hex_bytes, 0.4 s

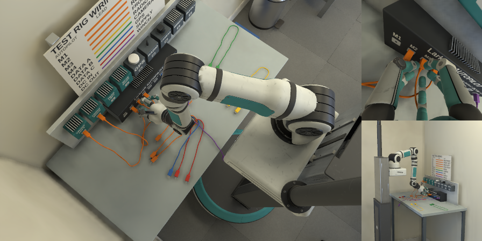R -134 1217 432, -64 58 50, 73 25 64, 26, tips 0 -21 146, 19 -6 145, 12 17 146, -12 19 146, -23 -10 146. Base. Camera 2126, 2 96 29, 100 -2 0

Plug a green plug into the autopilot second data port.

83B8D660A8B17DE6FBC1A8007B78018417E98088288408007D082A8027D07F6805800800800
